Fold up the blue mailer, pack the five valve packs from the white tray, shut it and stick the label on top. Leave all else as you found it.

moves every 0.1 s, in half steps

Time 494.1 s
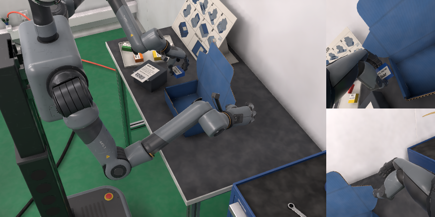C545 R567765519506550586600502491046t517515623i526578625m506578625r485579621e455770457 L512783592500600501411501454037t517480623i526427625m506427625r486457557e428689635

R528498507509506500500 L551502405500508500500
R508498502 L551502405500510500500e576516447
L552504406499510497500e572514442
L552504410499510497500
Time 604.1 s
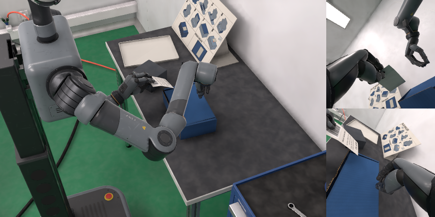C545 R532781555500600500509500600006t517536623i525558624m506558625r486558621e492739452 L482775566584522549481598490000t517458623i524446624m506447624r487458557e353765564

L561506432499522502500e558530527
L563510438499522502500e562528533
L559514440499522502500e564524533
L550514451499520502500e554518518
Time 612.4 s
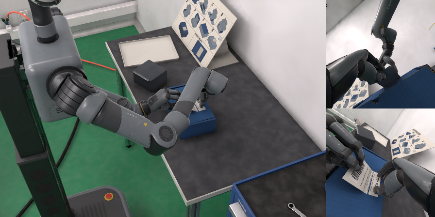C545 R534793557495600502488498599029t519524624i526570624m506570624r485570621e492741459 L512786549589536528465593489000t517462624i524447624m506447624r487458557e384775579

L436474485499504506500t499498499i500498500m500498500
Rt497499500 L420464491497510514500t499496499i500499500m500499500
L415464508496514521500t500500499i500497500m500497500e397468526
Rt498498500 L419466531495514522500t500502499i500497500r500500501e400456541
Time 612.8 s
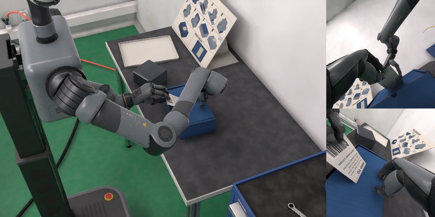C545 R533793556495600502488497599028t517525623i526570624m506569624r485570621e492741459 L494779549586547520454588490000t517461623i524445624m506444624r487458557e366770582

R500512500 L428466549495514522500t500509499i501491500m500492500r500501504e410446553
R500514500t499498501 L438468551494514521500t500506500i500497500m500497500r500501505e417444543
R501514498t499498501m500501501 L459476533495512515500t500512500i501493500m500493500r500501505e412458444
L477490524499506511500t500516500i501490500m500490500r500501505e419468364
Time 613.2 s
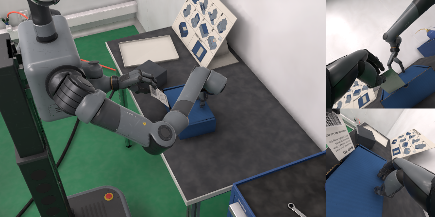C545 R533793557495600502488498599029t516523624i526570624m506569624r485570621e492741459 L482774558580560510441580492017t517471623i525438624m506438624r487459562e346760584

L486490524499502506500t501522499i501485500m500485500r500500504e446472376
L495490520500500500500t501520499r500500503e478484437
Lt501514499r500500502e493496478
hold
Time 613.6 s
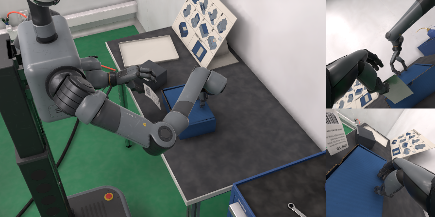C545 R533793557495600502488497599029t516524624i526570624m506569625r485570621e492741459 L480772561579560511440580492052t518493622i526424624m506424624r487460566e339756567

Rt500497500 Lt500501500
L504500497t499497501
Lt499495501
Rm500501501 Lt499493501
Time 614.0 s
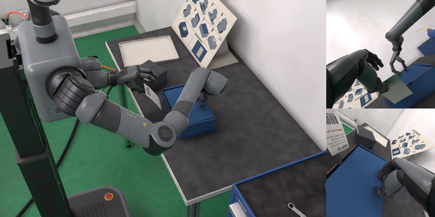C545 R533793557495600502488497599029t517524623i526570624m506569624r485570621e492741459 L480772560579560511440580492050t517490623i526424624m506424624r487460566e339756567

Lt500493501
Rt500498501 Lt500494500
Lt500495500
Lt500496500
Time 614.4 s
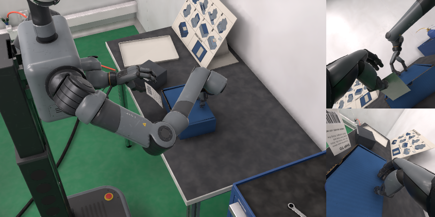C545 R533793557495600502488497599029t517524624i526570624m506569625r485570621e492741459 L480772560579560511440580492043t517483623i526424624m506424624r487460566e339756567

hold
hold
Rm500502500
Rt500499500m500501500
R502504496i500499500m500499500r500499500 L503494504e500500500
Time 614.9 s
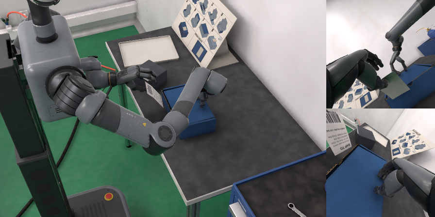C545 R533793557495600502488497599029t517525624i526570624m506570624r485570621e492741459 L480772560579560511440580492041t517481623i526424624m506424624r487460566e339756567

R502488496t500501500i500500501m500499500r500497500 L504480505t500501500e501500498
R504470497503502495500t501508499i500497500m500497500r500495500 L514470507t500499500e512510499
R504458497510508485500t501516496i499493498m500496498r500495500 L529466508499498497500t500494500i500502500m500502500r500500499e528522507
R504462497513510480500t501516496i499491498m500495499r500496500 L544478502501496494500t500489499i500505500m500505499r500500497e545534505
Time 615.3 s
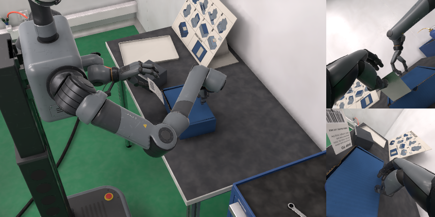C545 R534788556500600505490495599019t517531623i525567624m506567624r486566621e492740455 L484767562579560511441580492039t517480623i526424624m506424624r487460566e342759568

R505470498514510478500t500500501i500496500m500496500r500496500 L556494492502494492500t501484497i499508499m500507498e555538485
R508482502512510481500t499495502i499494501m500492501r500495500 L559506485502492487500t501490498i500505499m500505499r500500497e553532448
R508492502510508485500t499495503i500499501m500497501r500495500 L554510478504492484500t501493498i500503499m500503499r500500497
R504496500507504490500t500500501i500497500m500496500r500496500 L538508479504494488500t500497499i500501500m500502500r500500497e532504420
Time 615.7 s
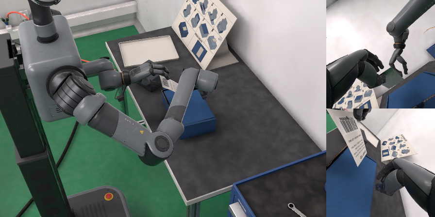C545 R536783557515598513496488599010t517533623i525560624m506560624r486560621e489742449 L496767560584552516449585490019t518466621i526431623m506431623r487460562e354765557

Rt500503500i500498500m500497500 L514502487t500492498i499507499m500507499r500500497e514502478
Rm500498500 L501500498r500500497e502506523
Rt501509497i500494498m500497499 Lm500506499e501510546
Rt500501500i500499500m500499500 Lt499517505i500495502m500495503r500501506e506512564
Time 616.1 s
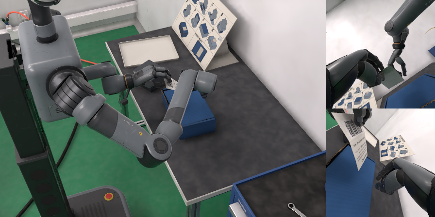C545 R536783556517598514496486599004t517537623i524557624m506558624r486558621e488742448 L498767558585551518450586490005t518459619i525438622m506438622r487460559e356766558

Rt501506498i500497499m500498499 Lt499521505m500494503r500501506e511514580
Rt501508497i500496499m500497499 Lt499522504r500500506e518512588
Rt500498500i500501500m500500501 L502502496501498498500t499511501i500501500m500500501r500499503e523508574
Rt500500501i500501500m500500501 L515512488503494490500t499504501i500502500m500502500e524510510
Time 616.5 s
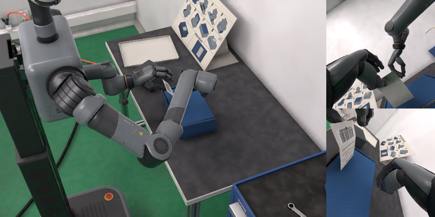C545 R536783556517598514496486599000t518542621i524555623m506555624r486558621e488743448 L498767558585550518451587490033t517482624i525432625m506432625r487460566e359768576

Rt499492503i500504501m500502501 L526524475505490482500t500496500i500503500m500503500e532516467
Rt500498501i500500501m500500499 L529528461505490478500t501490499i500501500m500501499e548518477
Rt500497501i500501501m500501500 L525528459506490476500t501485497i500502499m500503498r500500498e557518502
L518524469505492480500t501482496i500504499m500505498r500500497
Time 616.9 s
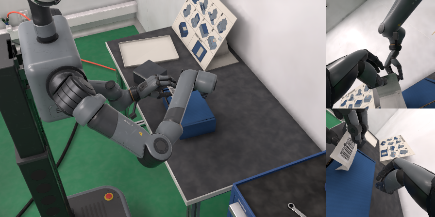C545 R536783556517598514496486599003t517537623i524557625m506556624r486558621e488742448 L504772551590536526466593490022t517474624i525435624m506435624r487460566e369772572

Ri500501500 L511518479505494487500t501482495i500506498m500507498r500500497
L504510488r500500497
Lt501491498i500506499m500505499r500500497
L501500498500500500500t501496499r500500497
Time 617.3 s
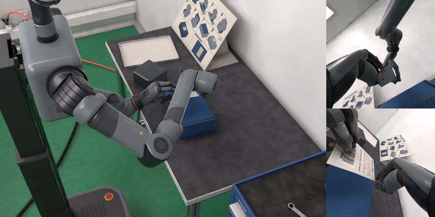C545 R536783557517598514496486599005t517536623i524558625m506557625r486558621e488743448 L505775548591530529472596491000t518456619i525441622m506442622r487460562e374773573

L500500500t500502501i500501500m500501500r500500497
Lt499506502i500499501m500499501r500500497
Lt499507503m500498502r500499498
Lt499511504i500496502m500495503r500499502
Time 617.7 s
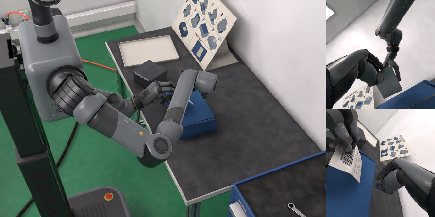C545 R536783557516598514496486599005t517536623i524558625m506557625r486558621e488743448 L506775548591530529472596491003t517461621i525441624m506442623r487460558e374773573

Lt499511503i500496501m500495502r500500507
Lt499510502r500500507
Lr500500506
hold
